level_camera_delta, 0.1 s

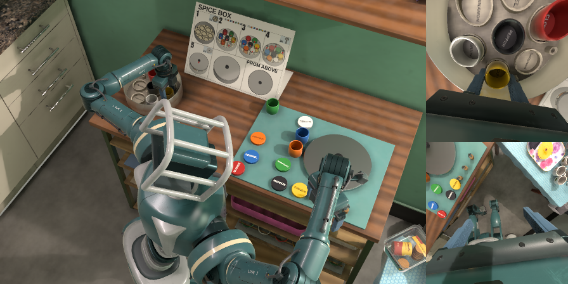R 248 1216 634, 0 100 0, 43 0 -90, 110. L -244 1502 1320, 0 100 0, 50 0 86, 48. Base. Camera 2348, -3 81 58, 100 4 0

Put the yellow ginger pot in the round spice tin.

R500500500 L499500500500499500514 B500500500
